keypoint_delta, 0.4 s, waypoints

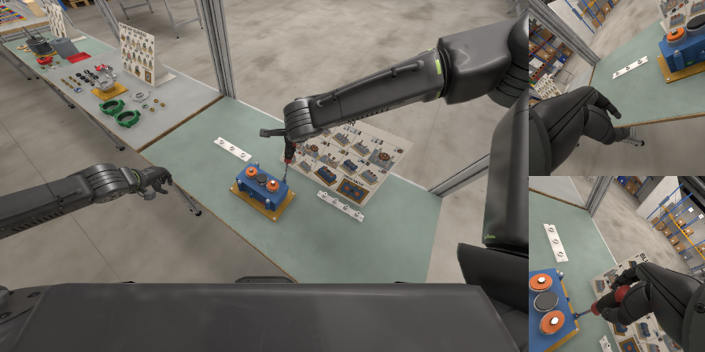R 78 404 381, 1 100 -1, 13 1 99, 33, tips 14 16 104, 20 63 106, 5 61 105, -8 36 47, -18 35 43. L -321 508 296, 0 100 0, -17 0 -99, 10, tips 13 -24 105, 13 -56 106, 5 -37 62, -9 -34 55, -18 -33 50. Base. Head 0 56. Camera 1550, 0 83 56, 100 0 0

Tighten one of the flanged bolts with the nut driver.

R503501499547499512451500487t499498500i500501500m500503500r500499506l501499504 L502500500500499504498499495t500500500i500500500m500501499r500500500l500500500 B500500500 E499500
